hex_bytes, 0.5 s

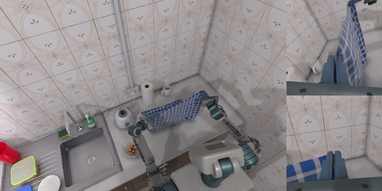R 376 987 804, -19 10 98, 98 0 19, 2. L 14 1004 635, 69 20 69, 55 48 -69, 2. Camera 2236, -6 77 63, 100 8 0

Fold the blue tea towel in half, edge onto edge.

5838856156C887E826FC06E0AF37C86D59036FAFFF
